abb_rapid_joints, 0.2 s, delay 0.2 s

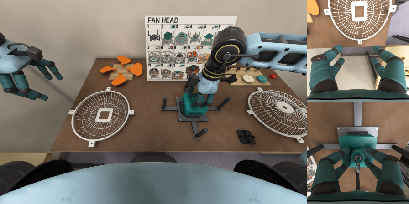R joints 122 56 -112 127 -72 85 66, 367 -182 88, -1 -2 -100, -100 -1 1, 36, tips 19 -26 131, 19 26 131, -19 26 131, -19 -26 131. L joints 121 84 -89 120 -70 115 -142, 344 349 195, 0 0 -100, -100 5 0, 69, tips 18 42 131, 19 -42 131, -19 -43 131, -19 42 131. Torso joints 579. Base. Head 0 57. Camera 122 1 445, 54 0 -84, 0 -100 0
T_ROB_R: MoveAbsJ [122.5,55.8,-111.9,127.4,-72.5,84.9,66.5], vmax, fine, tool0;
T_ROB_R: g_MoveTo 35.7;
T_ROB_R: Set_thumb [18.5,-26.0,131.2];
T_ROB_R: Set_index [18.6,26.0,130.8];
T_ROB_R: Set_middle [-18.6,26.0,131.3];
T_ROB_R: Set_ring [-18.6,-26.0,131.1];
T_ROB_L: MoveAbsJ [121.1,83.6,-89.2,119.8,-69.8,115.3,-142.1], vmax, fine, tool0;
T_ROB_L: g_MoveTo 68.5;
T_ROB_L: Set_thumb [18.4,42.3,131.3];
T_ROB_L: Set_index [18.6,-42.4,131.4];
T_ROB_L: Set_middle [-18.6,-42.6,131.4];
T_ROB_L: Set_ring [-18.6,42.2,131.4];
Set_torso [579.0];
Set_base [0.0,0.0,0.0];
Set_head [0.1,57.3];

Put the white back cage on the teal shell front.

T_ROB_R: MoveAbsJ [125.1,48.7,-106.4,123.9,-65.1,87.6,70.3], vmax, fine, tool0;
T_ROB_R: g_MoveTo 37.7;
T_ROB_R: Set_thumb [19.1,-26.5,131.4];
T_ROB_R: Set_index [18.6,26.6,130.8];
T_ROB_R: Set_middle [-18.6,26.7,131.2];
T_ROB_R: Set_ring [-18.6,-26.6,130.9];
T_ROB_L: MoveAbsJ [118.8,87.2,-89.5,121.7,-72.2,113.7,-118.1], vmax, fine, tool0;
T_ROB_L: g_MoveTo 56.4;
T_ROB_L: Set_thumb [18.4,38.0,131.3];
T_ROB_L: Set_index [18.6,-38.2,131.4];
T_ROB_L: Set_middle [-18.6,-38.0,131.4];
T_ROB_L: Set_ring [-18.6,38.0,131.4];
